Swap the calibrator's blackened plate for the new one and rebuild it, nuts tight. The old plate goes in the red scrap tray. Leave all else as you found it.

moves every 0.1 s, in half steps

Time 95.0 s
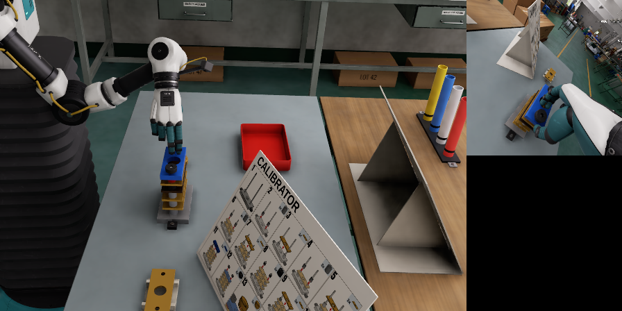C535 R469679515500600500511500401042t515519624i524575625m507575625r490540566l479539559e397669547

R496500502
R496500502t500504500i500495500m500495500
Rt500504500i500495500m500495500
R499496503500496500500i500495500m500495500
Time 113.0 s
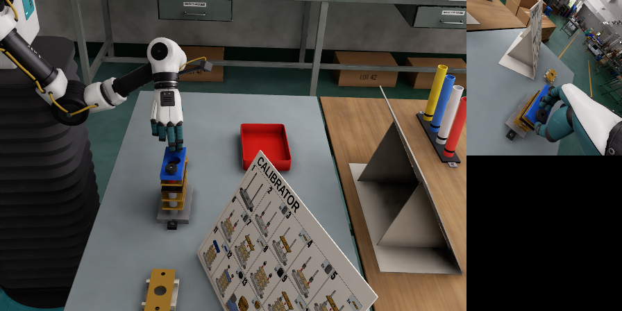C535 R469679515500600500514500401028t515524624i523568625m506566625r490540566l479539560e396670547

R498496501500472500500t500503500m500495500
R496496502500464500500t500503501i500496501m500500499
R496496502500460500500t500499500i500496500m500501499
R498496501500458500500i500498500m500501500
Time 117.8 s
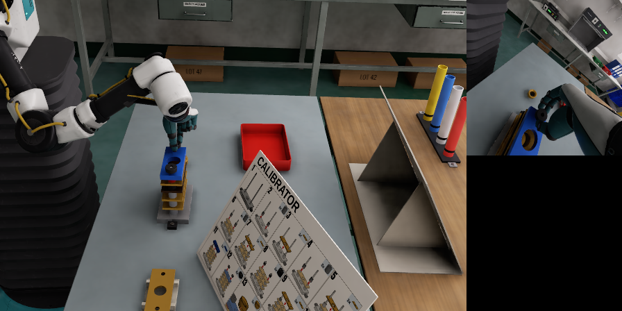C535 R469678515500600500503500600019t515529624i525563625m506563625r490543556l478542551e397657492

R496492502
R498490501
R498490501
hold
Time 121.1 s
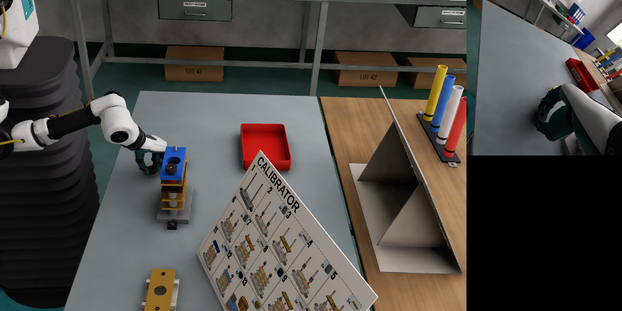C535 R448716537500600500567500574019t516529623i524563625m506562625r490543556l478542551e356679517

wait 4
R501498502
hold
hold
R501498502
Rt500525491
hold
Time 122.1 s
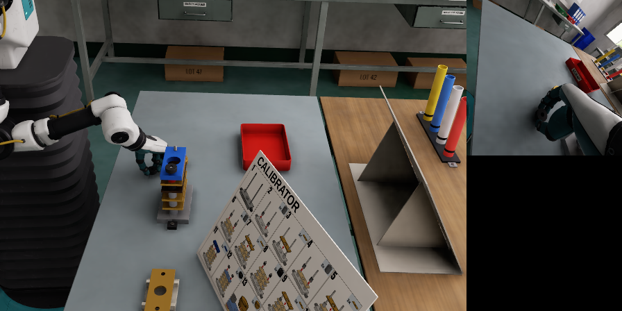C535 R449716537500600500567500574019t515529623i524563625m506562625r490543556l478542551e356679517

Rt500519494i499491497m500489495
Rt501507498i500497499m500496498
Rt501499500i500501500m500501500
Rt501497500i499504500m500503500
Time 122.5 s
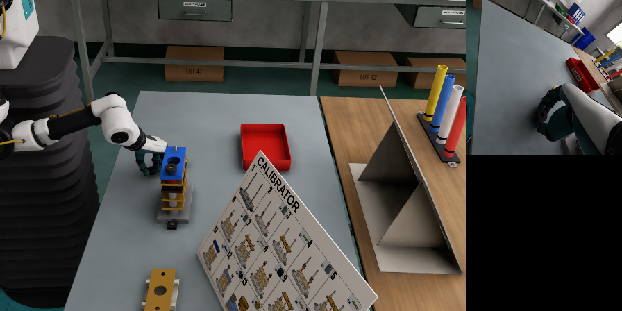C535 R449716537500600500567500574022t515527624i524564625m506564625r490543556l478542551e356679517

Rt501496500i499505500m500505500
Rt500490500i500512500m500512500r500498504l501498502
Rt500492500i500509500m500510500l500498505
Rt500495500i500505500r500498507l500499504
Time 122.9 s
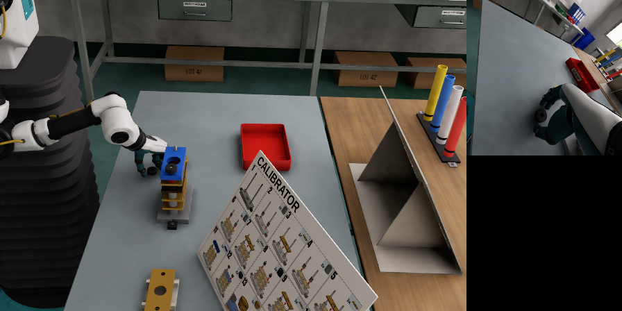C535 R449716537500600500567500574042t515518624i524575625m506575625r490541559l478540554e356679517

Rr500500504l500499503
Rr500500504l500500502
hold
Rr500500502l500500502
Rr500500502
Rl500500502
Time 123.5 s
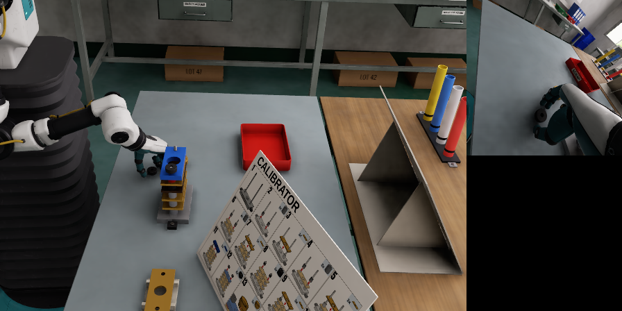C535 R449716537500600500567500574042t515518624i523575625m506575625r490541566l478539559e356679517

Rr500499501l501500501
Rl501500501
R499492503
R499480503
R498462501
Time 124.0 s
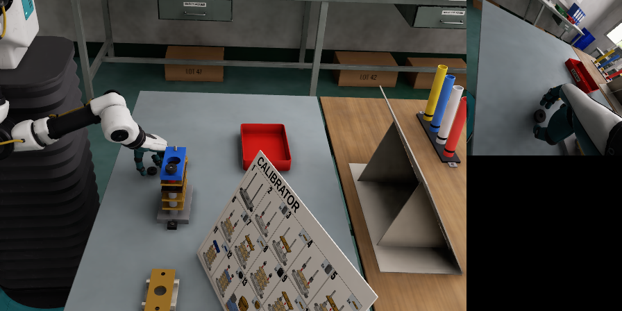C535 R448714537500600500567500574042t515518624i523575625m506575625r490540566l479539559e356679517

R500442500
R502422499
R504408496
R508402489500506500500
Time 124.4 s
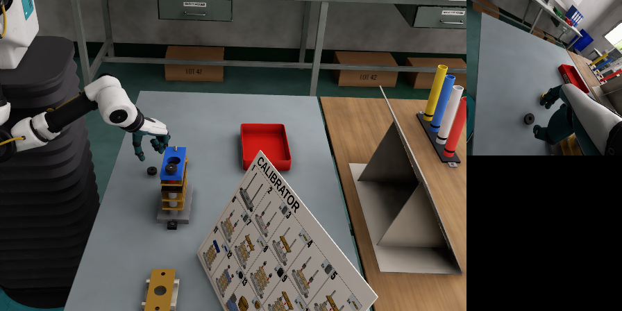C535 R449699536500600500568500574042t515518624i523575625m506575625r490540566l479539559e360678512

R513400485500516500500
R518404478500524500500
R522408472500528500500
R525418465500532500500
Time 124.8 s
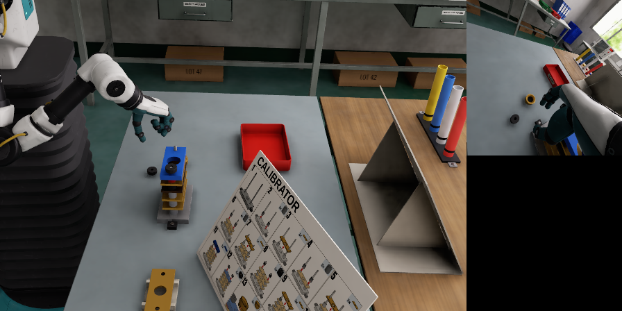C535 R452681531500600500579500562042t515518624i523575625m506576625r490540566l479539559e367674503

R528432462500534500500
R524454463500536500500
R519470466500538500500
R514482471500540500500
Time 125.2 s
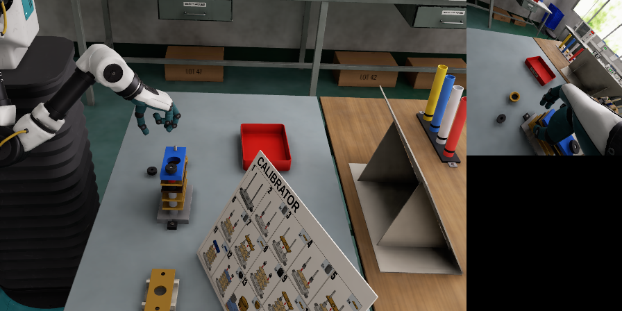C535 R457673523500600501591500540042t515518624i523575625m506576625r490540566l479539559e372670495

R514486471500542500500
R516490470500542500500
R515494468498542501500
R515498466498540501500
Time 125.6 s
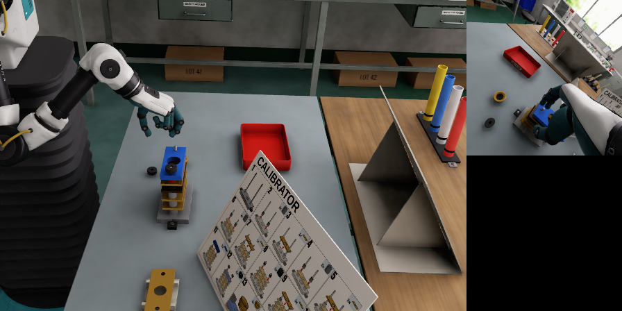C535 R460672517500600501599500513042t515518624i523575625m506576625r490540566l479539559e373671498

R515498466498540501500
R515496466498540501500
R514496464499542498500
R514498464499542498500
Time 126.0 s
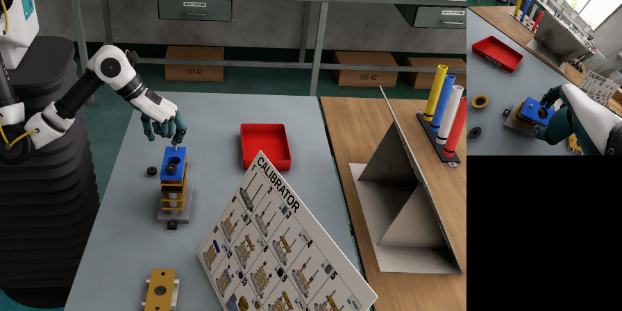C535 R463672509500600501599500485042t515518624i523575625m506576625r490540566l479539559e376672502

R513498463498542501500
R514496464498540501500
R513498467498540501500
R512498465500540500500
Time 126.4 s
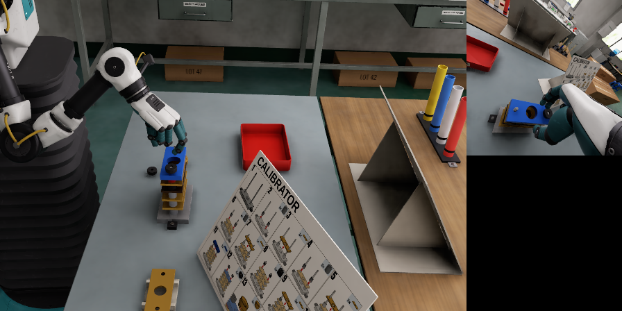C535 R465672502500600501591500459042t515518624i523575625m506576625r490540566l479539559e379672505

R514496464499540498500
R514496464497542499500
R515500466498542501500
R511502472498542501500
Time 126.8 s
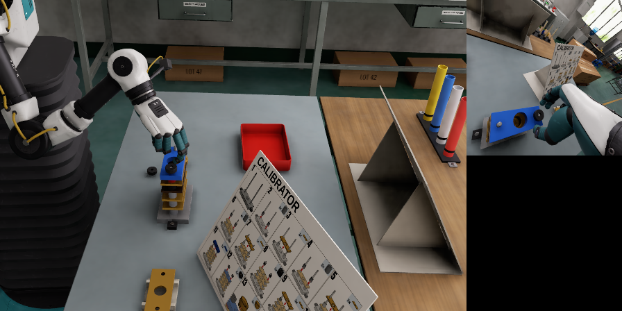C535 R468672494500600500576500435042t515518624i523575625m506576625r490540566l479539559e384671508

R505502484498540501500
R502502495500540500500
R499502498500540500500
R497504499500540500500
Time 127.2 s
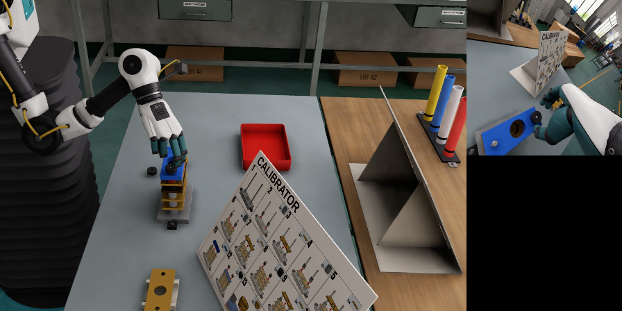C535 R469673492500600501556500417042t515518624i523575625m506576625r490540566l479539559e389671514

R497506499498540501500
R500506500498540501500
R500504500498540501500
R497502499499538498500
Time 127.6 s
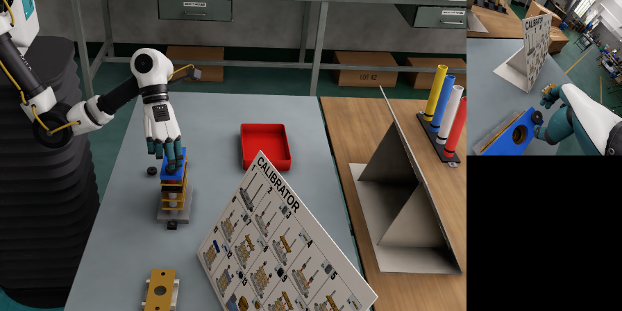C535 R469675492500600500531500405042t515518624i523575625m506576625r490540566l479539559e394671520

R497502499500532500500
R498506501500522500500
R498514501
R498520501500504500500
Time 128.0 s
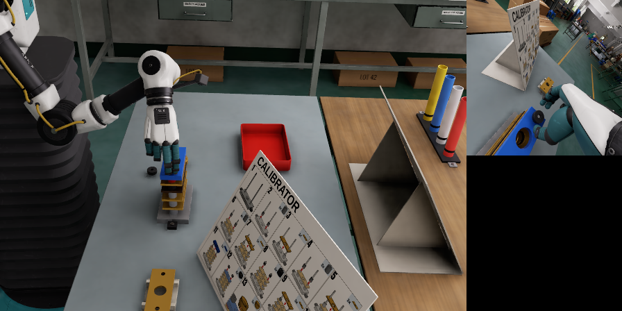C535 R469677492500600500518500402042t515518624i523575625m506576625r490540566l479539559e396670522

R498520501
R499514503
hold
hold
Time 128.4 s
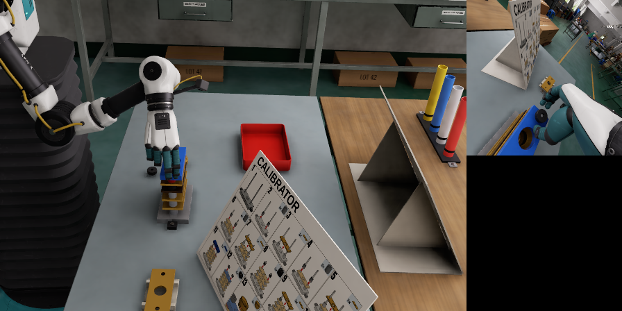C535 R469680492500600500518500402042t515518624i523575625m506576625r490540566l479539559e395671523

hold
hold
hold
R496496502
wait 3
Rt500504500i500496500m500495500
hold
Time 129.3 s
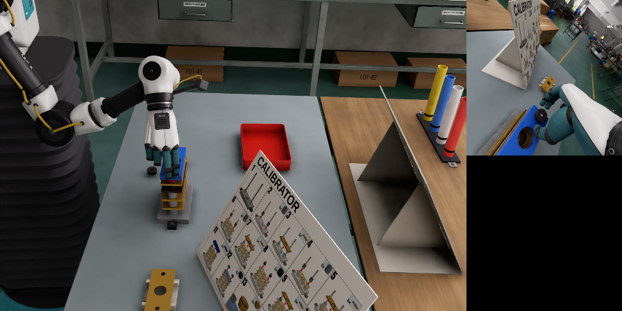C535 R469680492500600500518500402038t515519624i523573625m506573625r490540566l479539559e394671523

Ri500496500
Rt500503500i500496500m500495500
Ri500496500
Rt499503500i500496500m500495500
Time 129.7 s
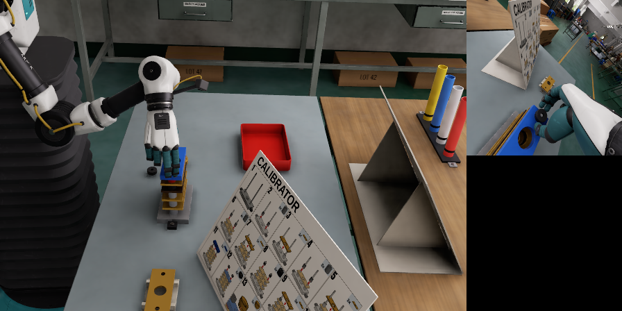C535 R469680492500600500518500402030t516523624i523568625m506567625r490540566l479539559e394671523

Ri500496500m500495500
Rt500503500i500496500m500495500
Rt500503500i500496500m500495500
Ri500496500m500495500
Rt501505500i500498500m500497499
Rt502521494i499491497m499491495r500501498l500500498
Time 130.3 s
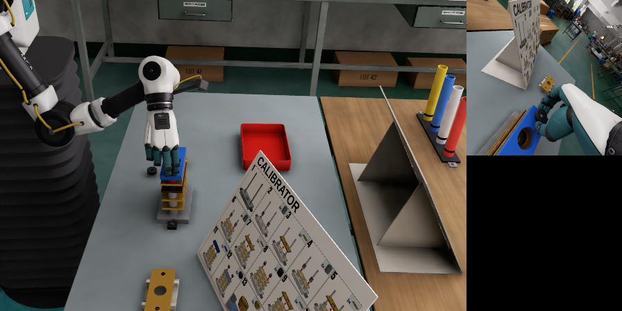C535 R469680492500600500518500402022t515525624i524563626m506562626r490540566l479539559e394671523

Rt504535486i497484493m499484491r500500497
Rt505539482i497481492m499482490l500500497
Rt505539482i497480492m499480490r500500497
Rr500500497l501501498
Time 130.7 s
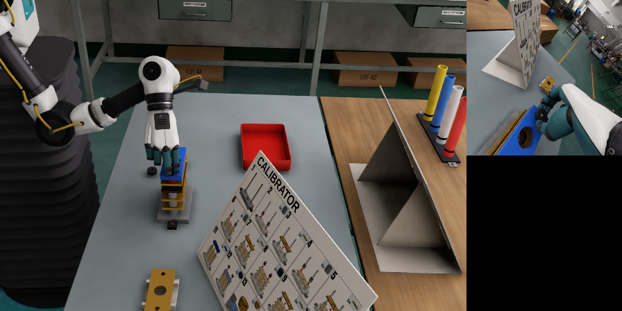C535 R469680492500600500518500402018t515528624i524562625m506561625r491540563l479539556e394671523

R498496501500496500500l501501498
R496496500500490500500r500500497l500501498
R496496500500480500500
R496496502499472498500r499500497l500500498
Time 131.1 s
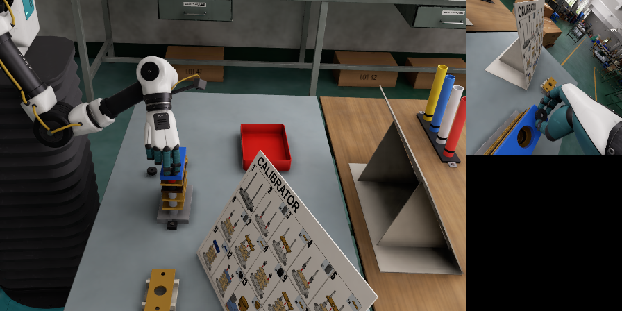C535 R469680492500600500524500403017t516528624i525562625m504560624r491540559l479541554e393671522

R496496502499466498500
R496496502500460500500t503538482i496480492m501482491r500501498l500501498
R498496501500458500500
R498496501500458500500
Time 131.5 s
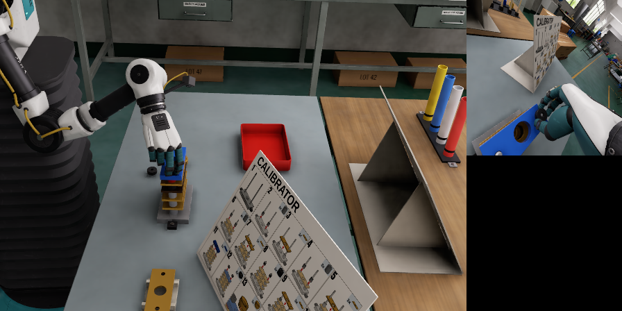C535 R469680492500600500548500412016t519529624i524563625m501557624r490541557l478541552e388673517

R496496502500458500500t499537482i496479491r499501499l500501499
R498496501500458500500
R498496501500458500500t498537483i497477491m505487493r499501499
R498496501500458500500
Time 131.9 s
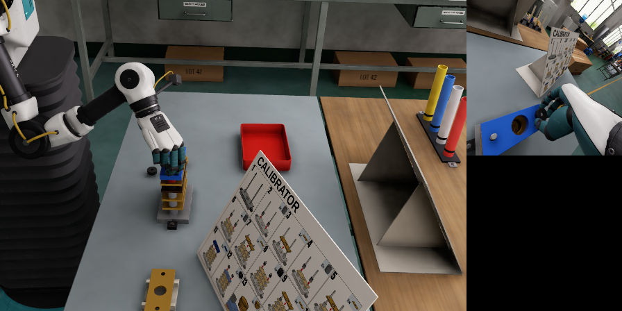C535 R468680492500600500570500429016t519530623i522564625m502556624r490542556l478542551e382673509

R498496501500458500500
R500496504500458500500t498536483i495477490r500501500
R500496504500458500500t499533485i494479491m498486493
R500496504500458500500t501537483i493478491m498483492
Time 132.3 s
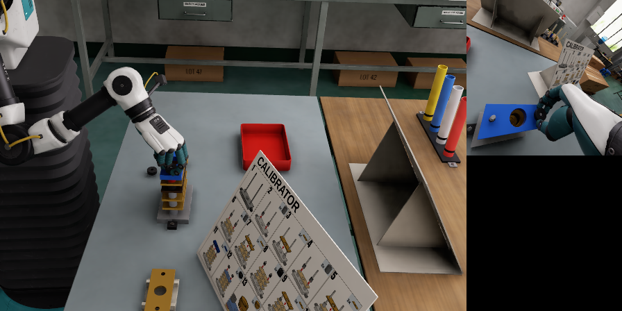C535 R469680491500600500587500451017t513530623i527562625m507561625r490543556l478542551e376670497

R497496504502458499500t504536483m498482491
R496496502502458499500m499481491
R497496504502458499500t507536484
R497496504500458500500
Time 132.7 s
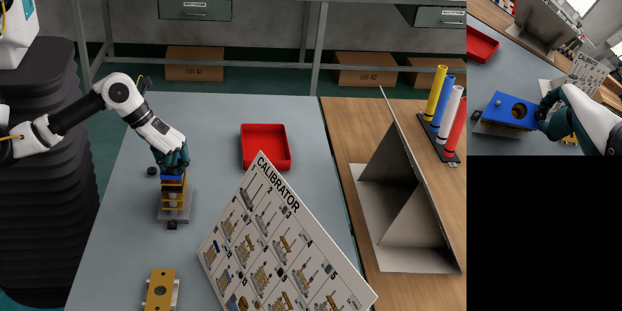C535 R469680491501600500597499478017t510530623i524562625m509561625r490543556l478542551e371662484

R496496504500460500500t509536484
R496496504501458502500
R496496504501458502500
R496496504501458502500t511536483i496478490
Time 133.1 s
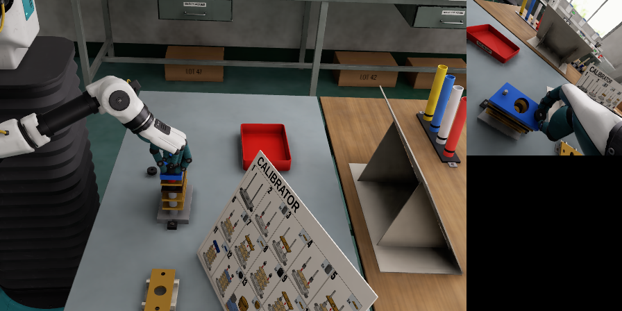C535 R469680491500600500600500506017t510530623i524562625m509561625r490543556l478542551e369653473

R496496504500460500500
R496496504500458500500
R494496505500458500500
R494496505501458502500t511536483m496481490
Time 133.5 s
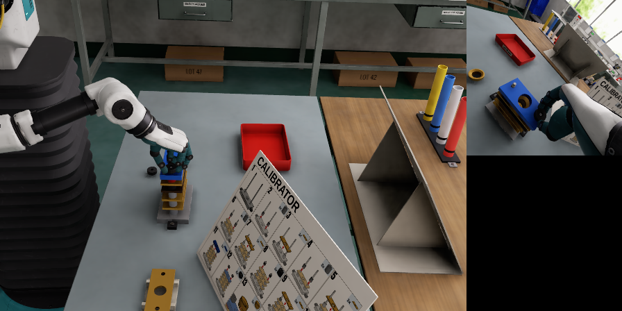C535 R469680491501600500594500533017t511530623i525563625m509561625r490543556l478542551e369644466

R494496505501458502500
R494496505501458502500
R494496505501458502500
R493496504501458502500t511537483i496476490
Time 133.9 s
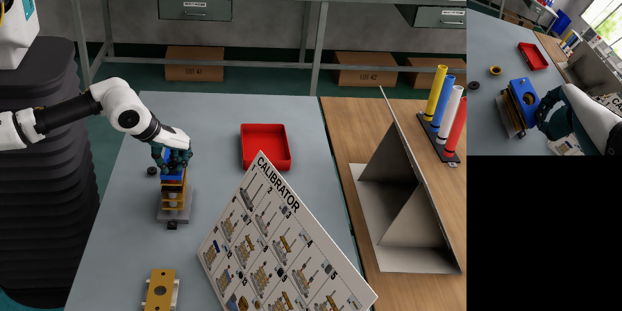C535 R469680492500600500582500558017t512530623i524563625m507560625r490543556l478542551e372642465

R493496504500458500500
R491496504500458500500
R489496505501458502500t512536483i490476489
R491496504501458502500t514536483
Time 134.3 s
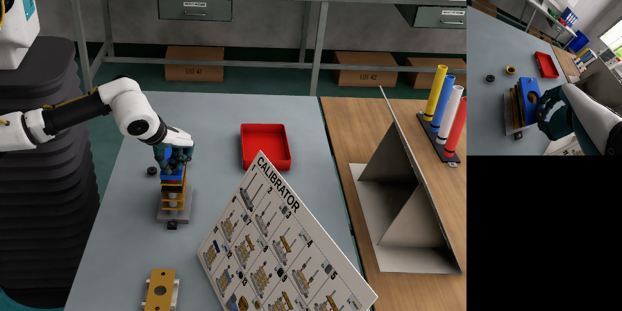C535 R470680492501600500563499578014t511531623i531560625m507560625r490543556l478542551e377643467

R491496504501458502500
R491496504499458503500t515536482i488478489m498481491
R490496503499458503500i487477488
R492496502498458501500
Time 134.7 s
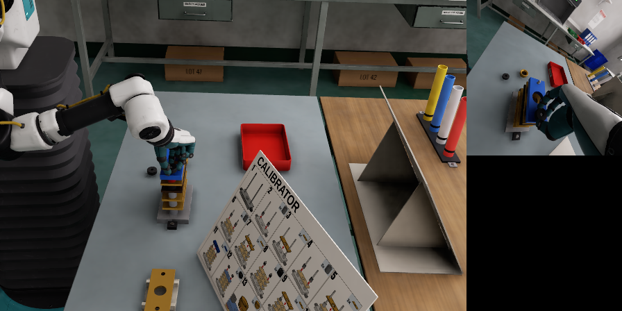C535 R469680492500600500539500592014t517530624i525563625m501556624r490543556l478542551e384646472

R494496501500458500500i495474488m504487492
R493496504499458503500t506536482i494473487m504489493
R490496503499460503500
R488494504499466503500
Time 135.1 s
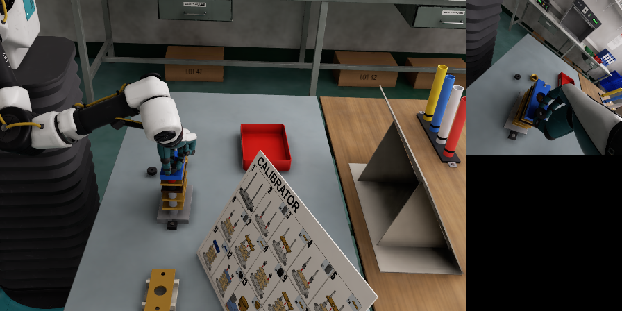C535 R470680492501600501512499599014t523531623i522565626m502554623r490543556l478542551e393647478

R488494504498476501500t501535483i498472488m503490494
R488494504498484501500t499534484
R488494504499490503500t496535483i501476491m502489492
hold
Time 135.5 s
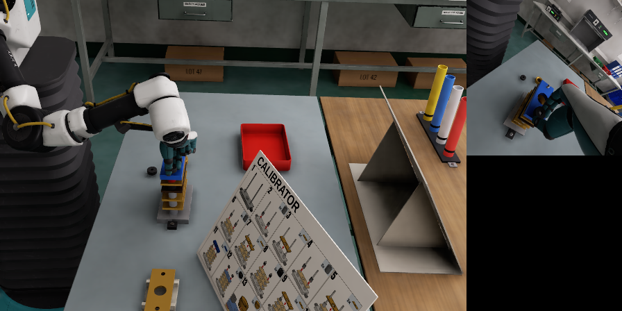C535 R470680492501600501500499600013t525531623i516565625m505554623r490543556l478542551e396648481

hold
hold
Rt505536482m500484490
R489496501498504501500t505519494i499488497m500491496
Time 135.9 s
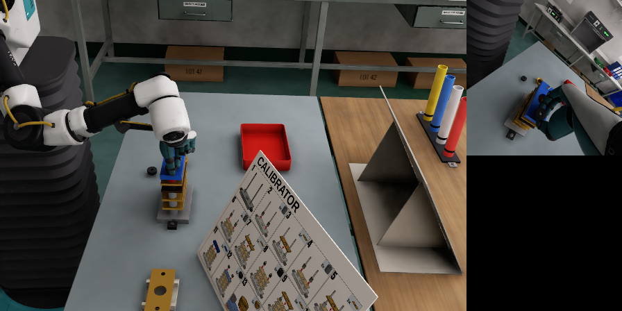C535 R470680492501600501499499600016t515530623i523565626m506558624r490543556l478542551e397648481

R487496502498512501500t503500500i499500500m499498500
R487496500499526503500t502498500i499503500m498501500
R490496498499540503500t503497500i499505500m499503500
R492498497499554503500t503492500i500511500m500512500r500499502l500499501
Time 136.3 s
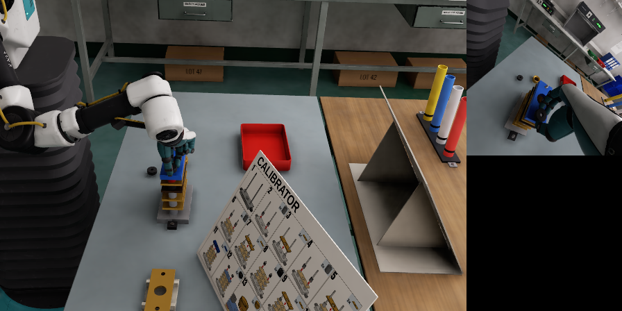C535 R469679492500600500514500599023t516526624i523567626m505562625r490543556l478542551e392647478

R495498498498566501500t500489500i500510500m501515499r500497503l501498504
R498498501500572500500t498493501i501505500m501515499r500498506l500499503
R501498502500574500500m502507500r500499504l501498505
R499498503502574499500m501500501l500500503
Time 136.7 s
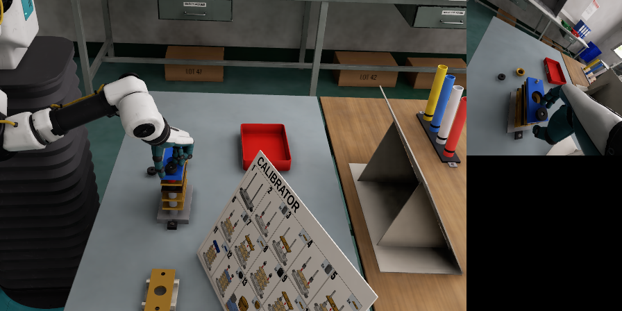C535 R468680492499600500557500582044t516517625i523576626m506578625r490540561l478540555e379644469

R499496503500574500500t499501500r500500502l500500503
R499496503500574500500r500500502l500500502
R499496503499574498500m500499500r500500502
R499498503499572498500r500500502
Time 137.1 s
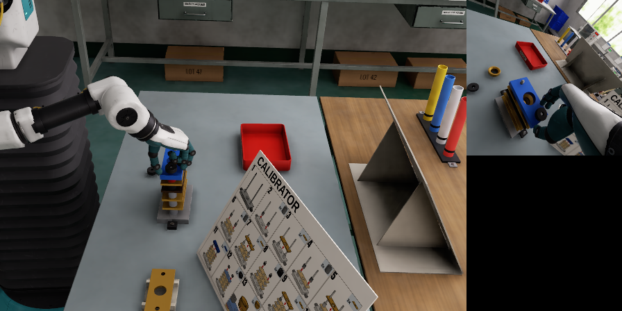C535 R468679492499600500589500546042t515518625i523575626m506576626r490540564l478540558e370642465

R499498503500572500500r500500502l500500501
R501498502500574500500r500500502
R501498502500574500500l501499501
R500498504500574500500
